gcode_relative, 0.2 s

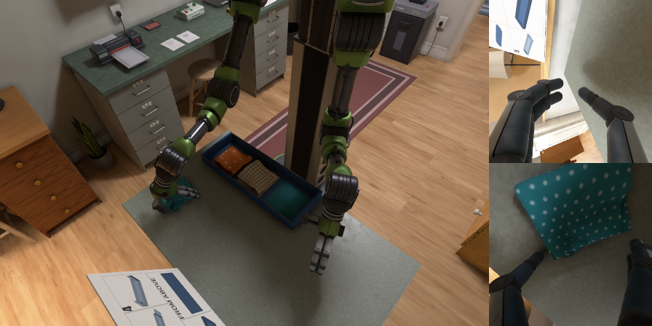R 695 11 26, -8 2 -100, -95 31 9, 123, tips 0 -50 146, 12 89 139, -12 90 139. L 534 534 121, 83 37 -42, -38 -17 -91, 22, tips 0 20 146, 12 -19 147, -12 -19 147. Base. Camera 848 657 950, -39 -51 -77, -74 67 -7

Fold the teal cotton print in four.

T1 G91 G1 X-4.5 Y0.1 Z-1.4 A0.0 B0.0 C0.0 S122.7
T2 G91 G1 X0.0 Y0.0 Z0.0 A0.0 B0.0 C0.0 S22.6
